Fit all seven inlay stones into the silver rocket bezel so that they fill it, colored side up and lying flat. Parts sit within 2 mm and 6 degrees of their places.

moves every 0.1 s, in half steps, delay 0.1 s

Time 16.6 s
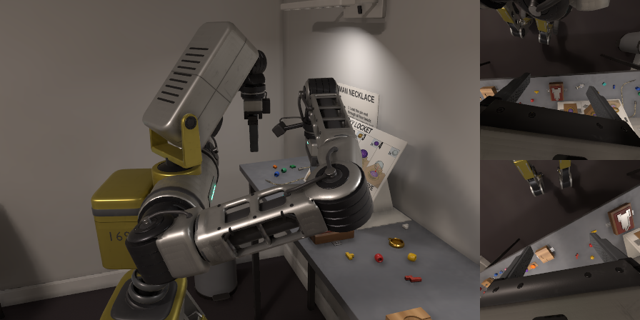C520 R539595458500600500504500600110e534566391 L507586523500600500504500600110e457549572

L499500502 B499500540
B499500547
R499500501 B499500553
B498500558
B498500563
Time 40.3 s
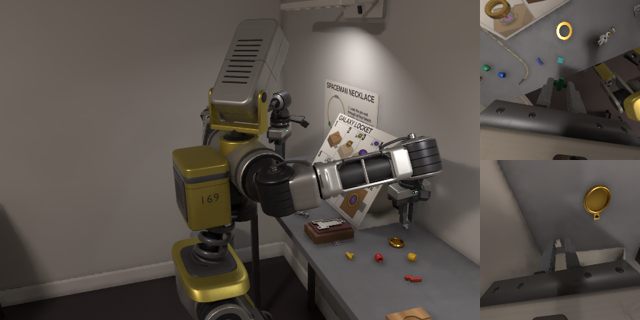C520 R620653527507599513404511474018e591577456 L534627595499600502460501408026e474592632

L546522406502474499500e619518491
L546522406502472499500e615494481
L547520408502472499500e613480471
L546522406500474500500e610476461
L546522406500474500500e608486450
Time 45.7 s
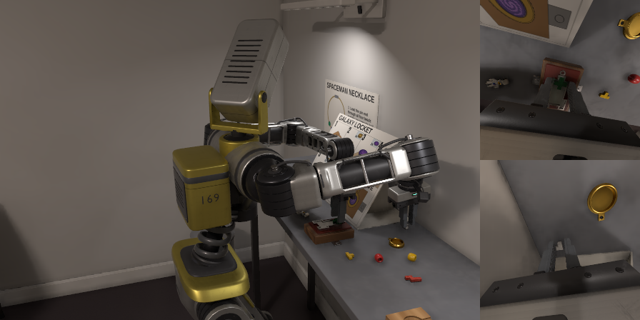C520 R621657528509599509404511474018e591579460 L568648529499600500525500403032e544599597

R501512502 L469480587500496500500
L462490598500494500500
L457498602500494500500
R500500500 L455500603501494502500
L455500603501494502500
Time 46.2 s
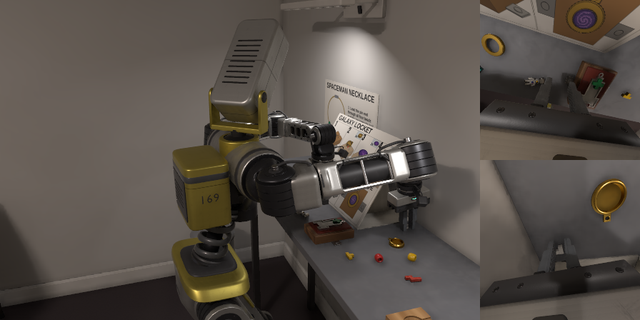C520 R622660528509599508404511475018e591580461 L559644552500600500529499404032e528597616

L454500601501494502500
L454500598500494500500
L456500600500496500500
L458498603501496502500
L457500606503494501500
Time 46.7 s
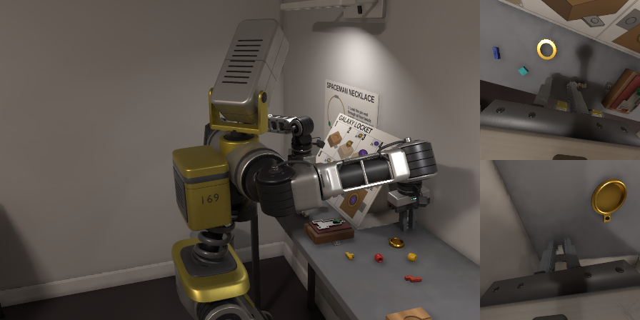C520 R622660528509599508404511475018e591580461 L547644578500600499534499406032e497596631

L457506606502494499500
L459518598500494500500
L466528586501494502500
L473536568501496502500
L481536546
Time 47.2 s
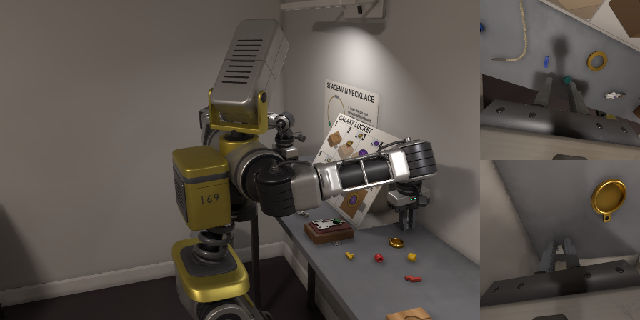C520 R622660528509599508404511475018e591580461 L537647605500600500538500408032e470592632

L488530526502498499500
L496520512
L499510503500498500500
hold
hold
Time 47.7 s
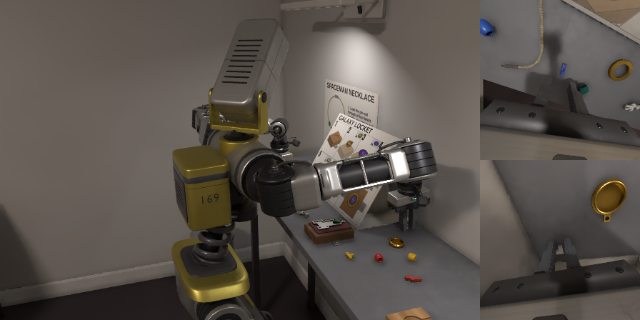C520 R622660528509599508404511475018e591580461 L534653612500600500540500408032e464592631

hold
R500500500498500501482
hold
hold
R500500500
R500494500
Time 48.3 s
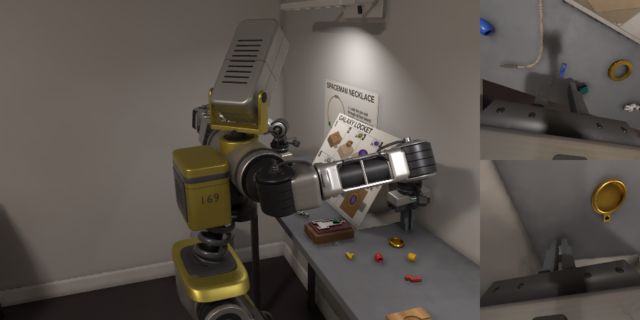C520 R622660528509599508404510475007e591580462 L534654612500600500540500408032e465592631

R500484500
R501470497
R500460496
R500462496
R498470497
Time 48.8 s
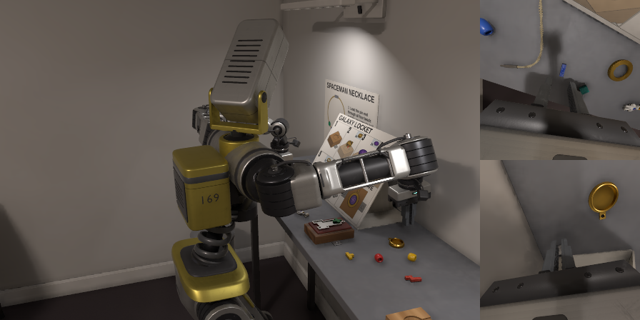C520 R622654528509599508404511475007e591577460 L534654612500600500540500408032e465592631

R496482498
hold
R500498500
hold
hold
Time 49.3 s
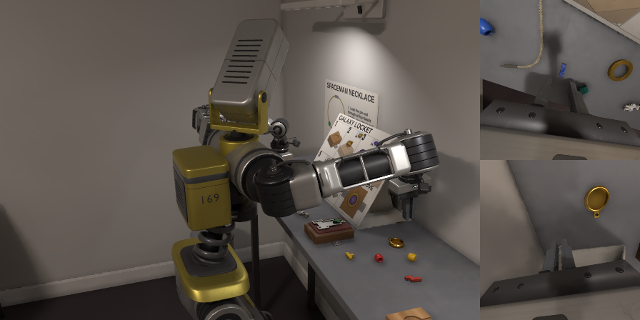C520 R621650527509599508404510475007e590575459 L534654612500600500540500408032e465592631

R493490497500496500500
R483482492500492500500
R464476482500486500500
R442476477498480501500
R420478476498474501500
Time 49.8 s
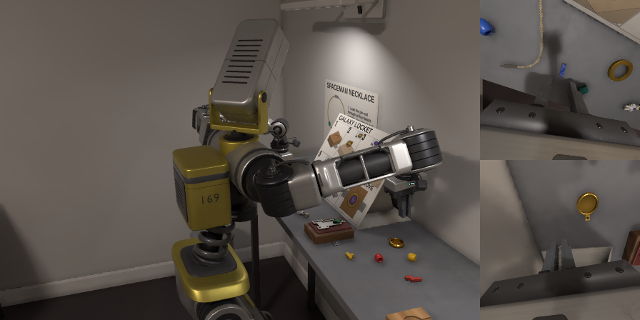C520 R614645524508599508407511465007e590571453 L534654611500600500540500408032e465592631

R403484479498472504500
R392492488498470504500
R389498502497468502500e492476502
R392500523497468502500
R399502543498468504500
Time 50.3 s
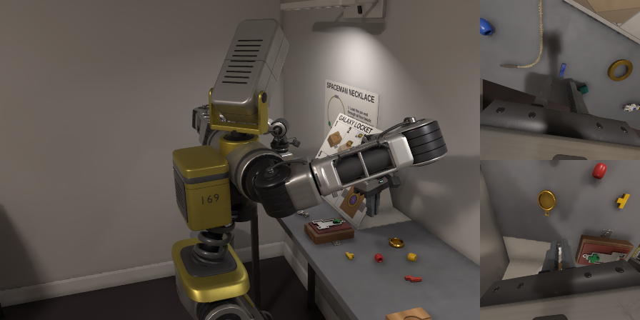C520 R589643522505600508418509443007e588566449 L534654611500600500540500408032e465592631

R413502565499468503500
R425502581499468503500
R434502592501468502500
R442506597501468502500
R448512600501468502500
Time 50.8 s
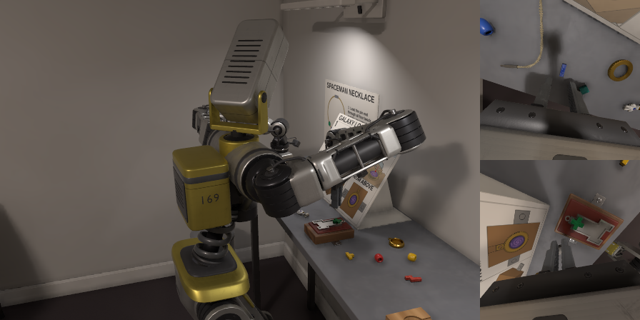C520 R568644542501600508438507421007e586566469 L534654612500600500540500408032e465592631

R454518601501470502500
R463530593503476501500
R474544577503482501500
R486548553
R494544532
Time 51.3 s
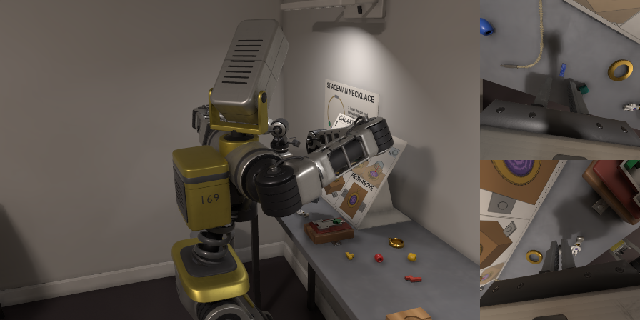C520 R558652565497600508457506410007e579575493 L534654612500600500540500408032e465592631

R498532513502500499500
R499520503
R502514499
R503512501
R503510501
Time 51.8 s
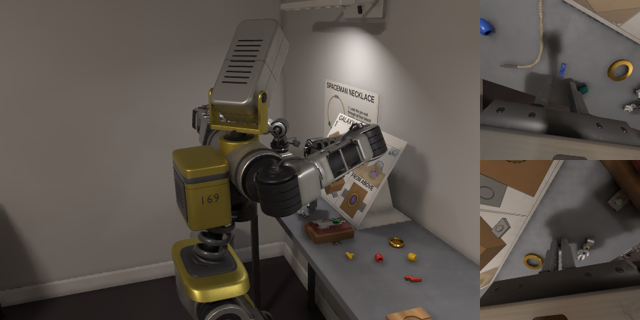C520 R557658568498600508458507410007e577580497 L534654611500600500540500408032e465592631

R500508500
R500504500
hold
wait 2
R500500500500500500519
hold
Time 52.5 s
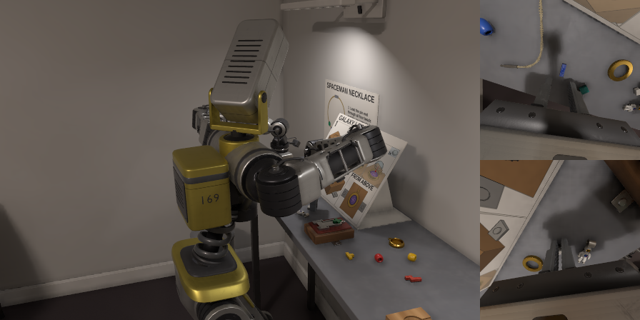C520 R557660568498600509458507410007e577581498 L534654612500600500540500408032e465592631

hold
hold
R500496500
R502490499
R501480497
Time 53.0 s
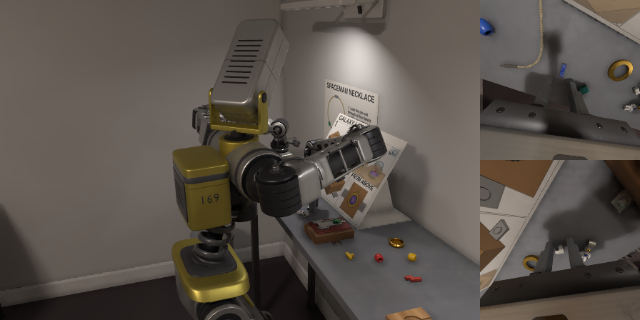C520 R558659568498600509458507410026e576581498 L534654612500600500540500408032e465592631

R499474498
R498476501
R500486500
R502494499
hold
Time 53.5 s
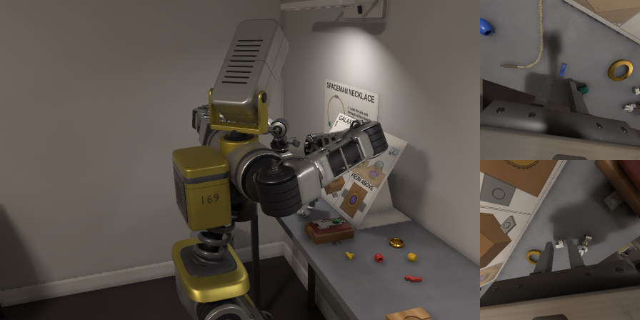C520 R557654568498600509458507410026e577578497 L534654612500600500540500408032e465592631

hold
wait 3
R501490497500500500509 L502494499500504500495
R504478491 L501486495500508500500
R514466473 L508474483500516500500
R521460454500502500500 L516466472500522500500
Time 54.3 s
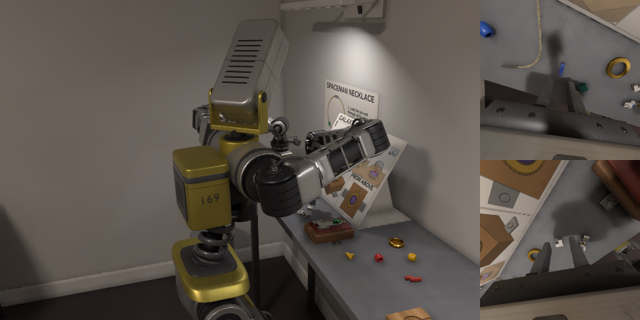C520 R558651567498600509458507410035e577577496 L534652611500600500537500407027e465592631

R532464429498510501500 L524466455500528500500
R539472411497520502500 L529472440500534500500e557504510
R544482403497526502500 L532482429500536500500e568502508
R546488402497530502500 L531490427500536500500
R549496400496532500500 L532500429500538500500
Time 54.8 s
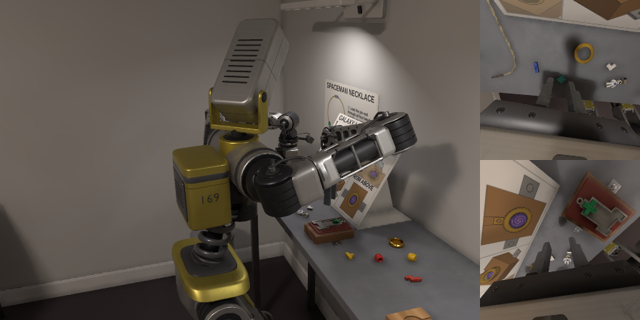C520 R568643546498600508444506417035e585569477 L541644596500600500508500400027e477592632

R549502400496532500500 L533506431500538500500
R550504402497532502500 L533514431500538500500
R548504403495532503500e500492408 L532520434500536500500
R544498400495532503500 L529526440500534500500
R542494400496530500500 L525528449498530501500
